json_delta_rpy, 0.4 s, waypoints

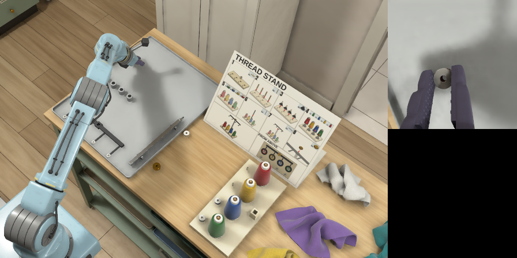R 775 289 50, 59 -16 -79, -27 -96 0, 19. Base. Camera -21 -639 1464, 42 34 -84, 66 -75 2

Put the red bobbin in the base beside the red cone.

{"arm": {"position": {"x": -22.4, "y": -155.0, "z": 11.8}, "rotation": {"roll": 0.1, "pitch": 0.0, "yaw": -15.5}, "grip": 0.01}, "base": {"forward": 0.0, "left": 0.1, "turn_left": 0.0}}
